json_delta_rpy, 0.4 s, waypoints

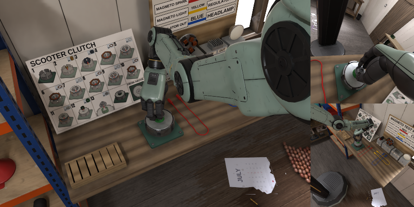R 567 -166 107, -1 0 -100, -52 85 0, 27, tips 19 31 149, 31 75 150, 8 79 150, -13 48 80. Camera 30 248 856, 56 -41 -72, -64 -76 -6

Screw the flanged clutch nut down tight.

{"arm": {"position": {"x": 0.4, "y": -0.7, "z": -1.1}, "rotation": {"roll": 0.2, "pitch": -0.4, "yaw": -17.4}, "grip": 0.20, "thumb": {"thumb_x": 0.1, "thumb_y": -0.1, "thumb_z": -0.4}, "index": {"index_x": 0.4, "index_y": -9.9, "index_z": -0.5}, "middle": {"middle_x": 0.0, "middle_y": 0.7, "middle_z": -0.7}, "ring": {"ring_x": 0.0, "ring_y": 0.5, "ring_z": -0.4}}}
